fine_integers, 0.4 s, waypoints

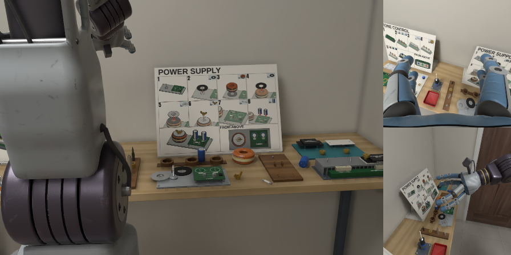R 758 237 381, 75 54 -37, 62 -77 13, 126, tips 18 -74 147, 18 74 147, -18 74 147, -18 -74 147. Base. Camera -39 -274 476, 90 31 -32, 32 -95 -2
75847,23682,38116,-22287,-8973,-15760,12610,1842,-7385,14667,1842,7365,14673,-1842,7365,14673,-1842,-7366,14673,0,0,0

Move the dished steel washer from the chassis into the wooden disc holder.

75871,23629,38125,-22309,-8957,-15775,12610,1842,-7381,14669,1842,7362,14675,-1842,7362,14675,-1842,-7362,14675,3219,1335,-1736
